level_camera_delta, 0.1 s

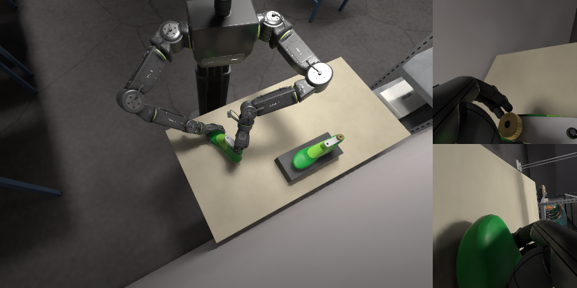R 30 1070 467, 44 82 -37, 71 -7 70, 81, tips 12 -10 103, 17 88 104, 3 87 105, -11 84 102, -23 82 89. L 128 940 362, 0 100 1, 19 -1 98, 37, tips 13 -14 104, 20 -65 106, 6 -64 105, -8 -34 55, -18 -34 48. Base. Camera 1099, 3 93 37, 100 -3 0

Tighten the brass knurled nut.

R500503499500500500490t502506502i501497501m500499500r500499500l500500500 L498501499499431499501t500500500i500500500m500500500r500501500l500500500 B500500500
